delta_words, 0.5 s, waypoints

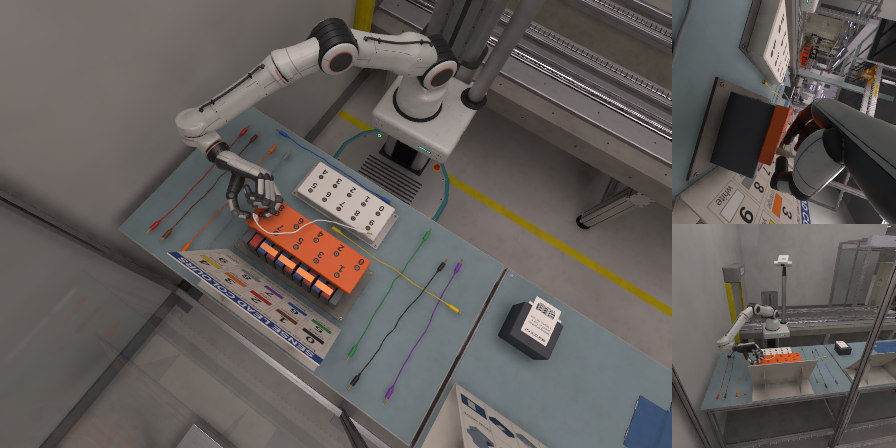R -168 973 369, 10 39 -91, 99 -1 10, 13, tips 24 43 154, 25 91 157, 9 62 103, -14 58 93, -31 56 82. Base. Camera 1113, 5 94 35, 100 -5 0

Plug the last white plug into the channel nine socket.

R right 5 up 22 away 34 tipaway 3 cw 6 tipright 5 close 1t500500500i500499500m500500502r500500501l500499503 B500500500
